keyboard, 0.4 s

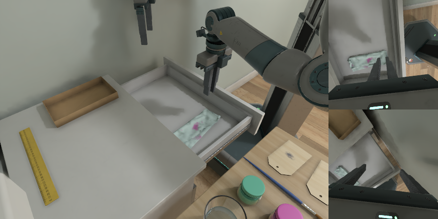R -87 358 832, 0 100 0, 11 0 99, 128. L 154 491 610, -1 100 0, 78 1 62, 19. Camera 1268, -3 69 72, 100 4 0

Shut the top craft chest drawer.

L> d2 r1 w2
